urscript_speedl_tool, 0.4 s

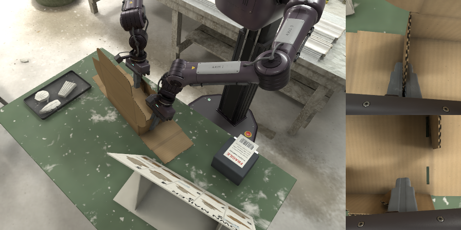R -135 826 770, -10 97 -24, -65 12 75, 0. L -63 852 574, -38 87 -31, -63 0 78, 2. Base. Camera 1690, 2 80 59, 100 -3 0

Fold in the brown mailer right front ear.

speedl(in_tool([0.041, 0.038, -0.016, -0.01, 0.00, 0.00]), a=5) # right
rq_move(255) # right
speedl(in_tool([0.000, 0.000, 0.000, 0.00, 0.00, 0.00]), a=5) # left
rq_move(255) # left
set_base([0.000, 0.000, 0.000])
